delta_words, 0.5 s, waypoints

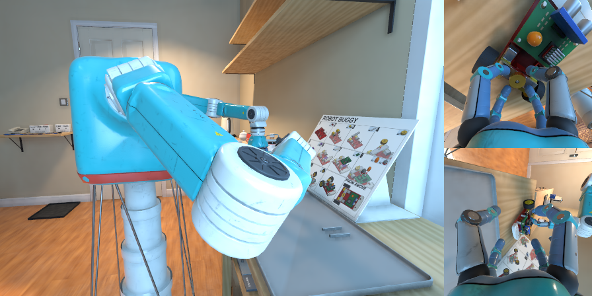R 111 198 675, -21 48 86, 61 -62 49, 76, tips 0 -45 123, 45 0 123, 0 45 123, -45 0 123. L 148 241 940, 1 100 -5, 34 -5 -94, 40, tips 0 26 123, 26 0 123, 0 -27 123, -26 0 123. Base. Camera 1111, 0 17 98, 100 1 0

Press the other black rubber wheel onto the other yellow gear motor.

R right 0 open 1t500500500i501500500m500501500r500500500 L left 1 up 39 away 2 open 1t500500500i500500500m500500500r500500500 B500500500
